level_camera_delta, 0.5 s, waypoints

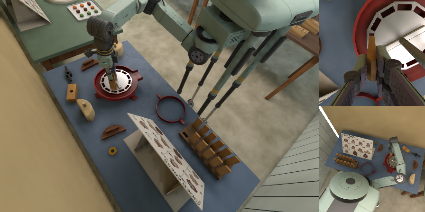R -166 621 516, 0 100 0, 2 0 100, 11. Base. Camera 840, 10 86 50, 99 -12 0

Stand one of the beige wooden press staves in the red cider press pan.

R498512499500500499489 B500500500
